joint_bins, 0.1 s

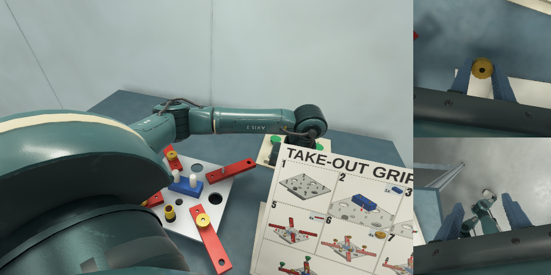R joints 98 97 -94 124 -89 93 -110, 310 -421 167, 0 0 -100, -68 -73 0, 60. L joints 61 40 -66 96 -112 96 78, 478 195 61, 0 0 -100, 47 -88 0, 31. Torso joints 405. Base. Head 50 40. Camera 84 65 522, 49 59 -64, 76 -64 0

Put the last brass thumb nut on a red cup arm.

128 128 128 128 128 128 128 140 126 140 134 141 133 132 161 0 128 128 128 128 128 128
